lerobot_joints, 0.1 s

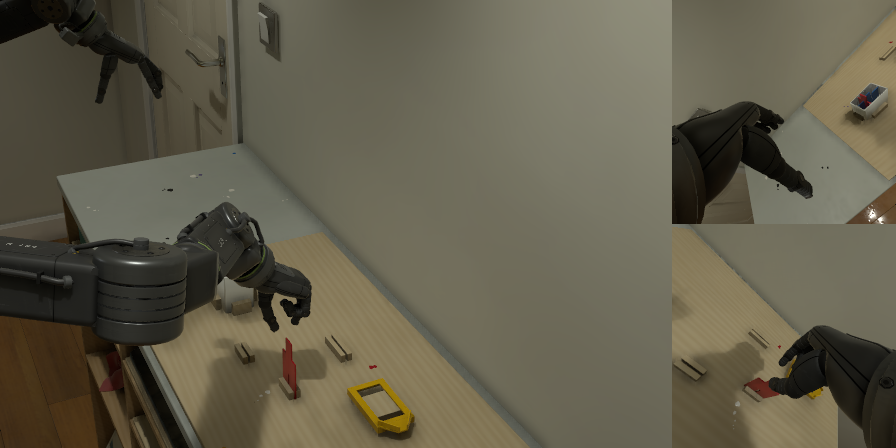R joints 91 35 -108 102 49 -57 74, 566 -84 988, 0 1 -100, 98 18 0, 10, tips 13 23 105, 13 55 105, 6 37 62, -8 33 55, -18 33 50. L joints -30 84 55 125 81 -81 31, 420 384 1185, 0 0 -100, -100 0 0, 81, tips 13 10 103, 18 -89 104, 3 -90 105, -11 -90 102, -24 -88 86. Torso joints 798. Base. Camera 274 -1188 1767, 28 83 -48, 95 -31 1
{"right_j1.pos": 90.8, "right_j2.pos": 34.7, "right_j3.pos": -107.8, "right_j4.pos": 102.1, "right_j5.pos": 49.4, "right_j6.pos": -56.5, "right_j7.pos": 74.4, "right_grip.pos": 12, "right_thumb_x.pos": 12.7, "right_thumb_y.pos": 23.3, "right_thumb_z.pos": 104.6, "right_index_x.pos": 13.0, "right_index_y.pos": 55.5, "right_index_z.pos": 104.9, "right_middle_x.pos": 5.7, "right_middle_y.pos": 36.5, "right_middle_z.pos": 62.3, "right_ring_x.pos": -8.2, "right_ring_y.pos": 33.2, "right_ring_z.pos": 55.4, "right_little_x.pos": -17.6, "right_little_y.pos": 32.8, "right_little_z.pos": 50.0, "left_j1.pos": -29.9, "left_j2.pos": 84.5, "left_j3.pos": 54.8, "left_j4.pos": 124.9, "left_j5.pos": 81.2, "left_j6.pos": -81.2, "left_j7.pos": 30.7, "left_grip.pos": 100, "left_thumb_x.pos": 12.6, "left_thumb_y.pos": 10.4, "left_thumb_z.pos": 103.3, "left_index_x.pos": 17.7, "left_index_y.pos": -89.0, "left_index_z.pos": 104.2, "left_middle_x.pos": 3.4, "left_middle_y.pos": -89.5, "left_middle_z.pos": 105.2, "left_ring_x.pos": -10.5, "left_ring_y.pos": -90.1, "left_ring_z.pos": 102.1, "left_little_x.pos": -23.7, "left_little_y.pos": -87.9, "left_little_z.pos": 85.7, "t1.pos": 797.5, "forward.pos": 0.0, "left.pos": 0.0, "turn_left.pos": 0.0}

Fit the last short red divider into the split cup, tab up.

{"right_j1.pos": 90.5, "right_j2.pos": 35.6, "right_j3.pos": -107.7, "right_j4.pos": 102.1, "right_j5.pos": 49.1, "right_j6.pos": -58.1, "right_j7.pos": 76.0, "right_grip.pos": 13, "right_thumb_x.pos": 12.6, "right_thumb_y.pos": 23.1, "right_thumb_z.pos": 104.6, "right_index_x.pos": 12.5, "right_index_y.pos": 56.1, "right_index_z.pos": 104.6, "right_middle_x.pos": 5.7, "right_middle_y.pos": 36.6, "right_middle_z.pos": 62.5, "right_ring_x.pos": -8.2, "right_ring_y.pos": 33.3, "right_ring_z.pos": 55.3, "right_little_x.pos": -17.5, "right_little_y.pos": 32.8, "right_little_z.pos": 50.2, "left_j1.pos": -30.0, "left_j2.pos": 84.5, "left_j3.pos": 54.7, "left_j4.pos": 124.9, "left_j5.pos": 81.1, "left_j6.pos": -81.1, "left_j7.pos": 30.7, "left_grip.pos": 100, "left_thumb_x.pos": 12.6, "left_thumb_y.pos": 10.4, "left_thumb_z.pos": 103.3, "left_index_x.pos": 17.7, "left_index_y.pos": -89.0, "left_index_z.pos": 104.2, "left_middle_x.pos": 3.4, "left_middle_y.pos": -89.5, "left_middle_z.pos": 105.2, "left_ring_x.pos": -10.5, "left_ring_y.pos": -90.1, "left_ring_z.pos": 102.1, "left_little_x.pos": -23.7, "left_little_y.pos": -87.9, "left_little_z.pos": 85.7, "t1.pos": 797.5, "forward.pos": 0.1, "left.pos": -0.2, "turn_left.pos": 0.0}
